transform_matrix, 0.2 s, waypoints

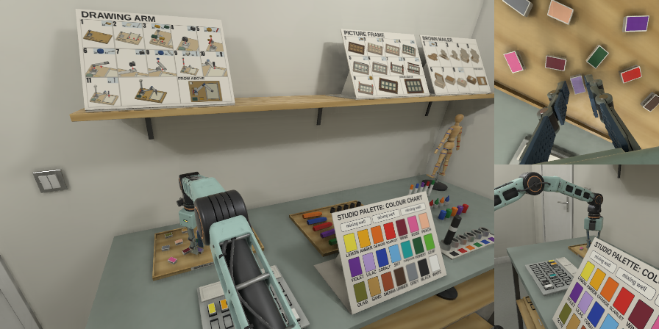R 701 71 41, 0 -1 -100, 73 -68 0, 29. Base. Camera 8 105 667, 87 -30 -39, -33 -95 0
matrix: 0.685 0.729 -0.001 0.701 0.729 -0.685 -0.007 0.071 -0.005 0.004 -1.000 0.041; gripper: 0.029
base: 0.000 0.000 0.000

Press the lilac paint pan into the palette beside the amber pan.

matrix: 0.685 0.728 0.003 0.702 0.728 -0.685 -0.006 0.071 -0.002 0.006 -1.000 0.034
